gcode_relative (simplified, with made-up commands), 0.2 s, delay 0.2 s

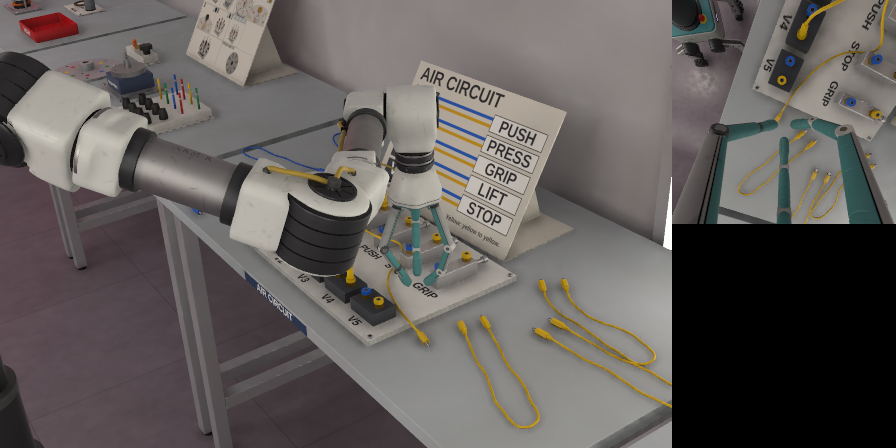R 473 -528 111, 2 2 -100, 79 -61 1, 23, tips 0 -18 199, 16 9 199, -15 9 199. Base. Camera -690 -1006 902, 77 41 -48, 43 -90 -7

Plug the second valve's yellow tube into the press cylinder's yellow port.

G91 G1 X-0.1 Y-1.0 Z-2.0 A-1.5 B1.7 C-0.9 S23.0
